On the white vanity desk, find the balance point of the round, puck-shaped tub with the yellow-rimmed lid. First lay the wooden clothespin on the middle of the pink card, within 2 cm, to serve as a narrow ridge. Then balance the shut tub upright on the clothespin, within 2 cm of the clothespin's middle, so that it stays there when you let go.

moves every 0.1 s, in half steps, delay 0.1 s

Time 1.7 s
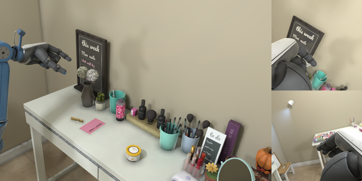C529 R349658358579555527549470418136t521485675i530648677m506649678r482650673l460647646e208692308 L430631528585553503502503400069t522496677i522375678m509438605r486443594l470445585e351707472

L499584546502512525500t500490500i500510500e469530534
L498586543502512525500t500489500i500510494e469528534
L499586538504510527500t500490497i500510487e469526534
L501588537503510528500t500490492i501509483e470524533
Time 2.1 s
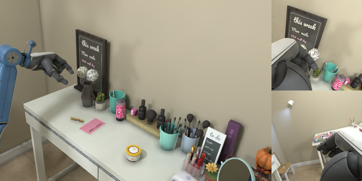C529 R349658358579555527549470418136t521485675i530648677m506649678r482650673l460647646e208692308 L429651538573568497491505401048t521483676i521390674m509438605r486443594l470445585e344713479

L500588534503512528500t501490484i502509486e469522531
L500588534502512525500i502504492e467522530
L500590531502512525500i501504497e466522529
L503590528502512525500t501496493e465522526
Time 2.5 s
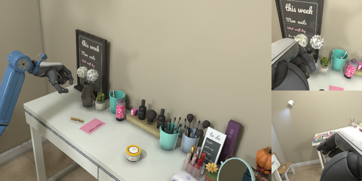C529 R349658358579555527549470418136t521485675i530648677m506649678r482650673l460647646e208692308 L430671545558581492481504402030t522471661i523400657m509438605r486443594l470445585e337718486

L505590525502510523500e462522533
L505592522503510521500t501497496i500501500e456524541
L505592522503508518500t501497499e456522534
L505592519502508517500t500501502i500501500e461518519
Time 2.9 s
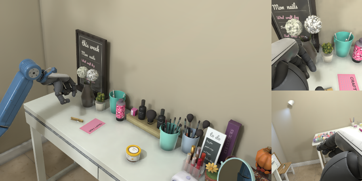C529 R349658358579555527549470418136t521485675i530648677m506649678r482650673l460647646e208692308 L430693550542590489472501404025t523467655i524402656m509438605r486443594l470445585e329723494

L507590514501506511500t500498500e462516505
L509582508502502507500e460516495
L507568504502500501500e464514491
L506550499
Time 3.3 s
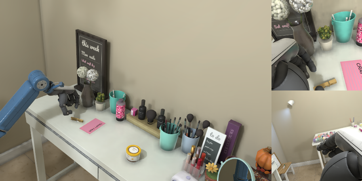C529 R349658358579555527549470418136t521485675i530648677m506649678r482650673l460647646e208692308 L432712553534593488469499405023t523465655i524403656m509438605r486443594l470445585e321726494

L503528500
L501508498
hold
hold
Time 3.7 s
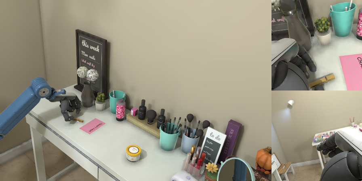C529 R349658358579555527549470418136t521485675i530648677m506649678r482650673l460647646e208692308 L433718553535593488469500405023t523465655i524403656m509438605r486443594l470445585e319726493

hold
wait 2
L496494499
hold
hold
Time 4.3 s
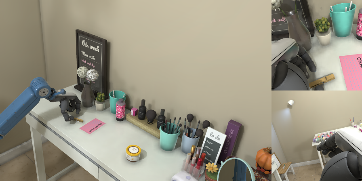C529 R349658358579555527549470418136t521485675i530648677m506649678r482650673l460647646e208692308 L433717553535593488469500405023t523465655i524403656m509438605r486443594l470445585e319726493

hold
Lt500498500i500502500
L501500498t500498499i500502499
L503504497t501491497i502509497m500500497r500500497l500499497
L504506495t500498500i500501500m500500501r500500499l500499500
L505506497t501495499i501505499m500500499r500500499l500500499
